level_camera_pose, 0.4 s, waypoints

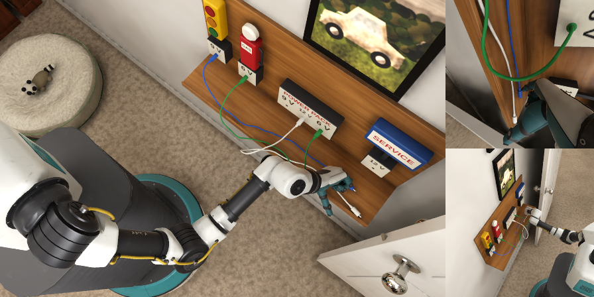R 252 1080 214, 53 69 -50, 59 13 80, 72, tips 15 -12 123, 15 106 123, 6 43 74, -10 41 66, -22 39 60. Base. Camera 1105, -7 95 32, 100 7 0
R563770303553569450559513580072t500500500i500500500m500500500r500500500l500500500 B500500500

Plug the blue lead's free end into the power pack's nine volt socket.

R564767308554569452560509580046t500517501i500479502
